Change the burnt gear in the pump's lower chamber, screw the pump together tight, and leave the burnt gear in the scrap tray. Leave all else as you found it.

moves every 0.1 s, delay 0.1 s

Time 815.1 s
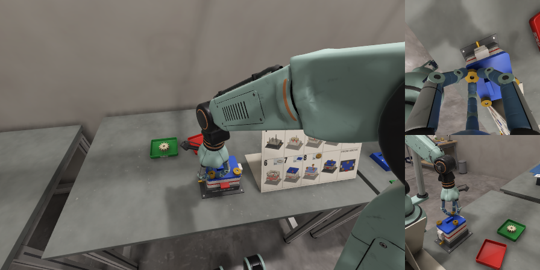C545 R507624331500600500562500579021t500482646i515510646m483509645e542513268

R500499500500442500500
R500499500500442500500
R501499500500442500500
R501499500500443500500
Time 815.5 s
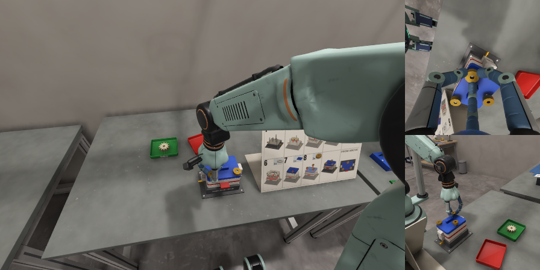C545 R507624331500600500478500597020t500481646i515509646m484509645e542513268

R501499500500443500500
R501499500500442500500
R501499501499442500500m518488489
R501499501499442500500
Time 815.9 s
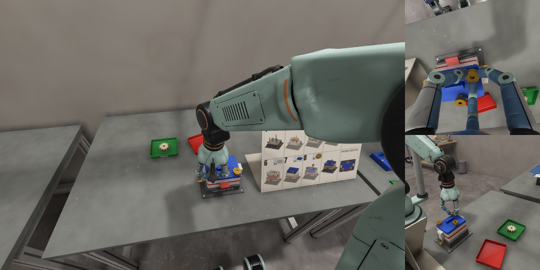C545 R507624331500600500411500546020t500482646i515509646m484510645e543513267

R501499501500443500500
R501499501500442501500
R500499501500442501500
R500499501500442500500
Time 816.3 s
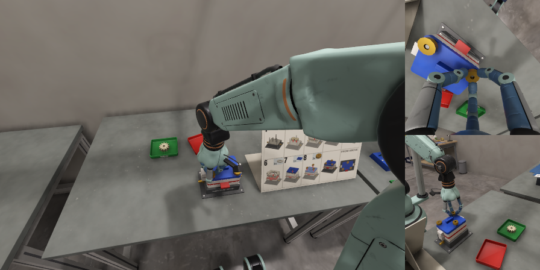C545 R507624331500600499408500461020t500482646i515510646m484510645e542513268

R500499501501442500500
R500499501500445501500
R500499501500467501500i481485487
R500499501500489500500
